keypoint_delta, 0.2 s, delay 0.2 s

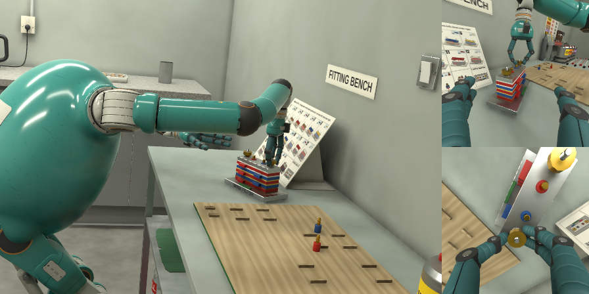R 216 455 1738, 0 100 0, 40 0 92, 23, tips 0 -20 145, 12 20 146, -12 21 146. L 32 454 1877, 84 9 -53, -54 0 -84, 126, tips 0 75 145, 12 -74 147, -12 -74 147. Base. Camera 583, 3 24 97, 99 -11 0

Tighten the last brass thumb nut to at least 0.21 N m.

R500499500498500520502500480t500505498i500497499m500494499 L500500500 B500500500
